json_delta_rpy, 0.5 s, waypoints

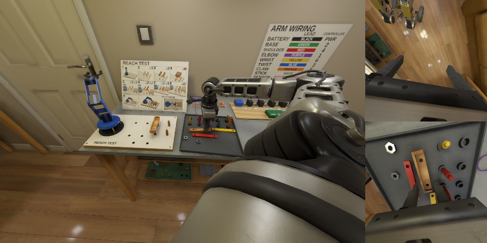R 316 -481 44, 0 0 -100, 64 -77 0, 38. L 236 327 343, 0 0 -100, 0 100 0, 110. Base. Head -48 40. Camera 97 -63 455, 51 -57 -64, -75 -67 0

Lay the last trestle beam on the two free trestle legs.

{"right": {"position": {"x": 1.4, "y": -1.6, "z": -24.2}, "rotation": {"roll": 0.0, "pitch": 0.0, "yaw": 0.1}}, "left": {"position": {"x": 0.1, "y": -0.1, "z": 0.0}}}
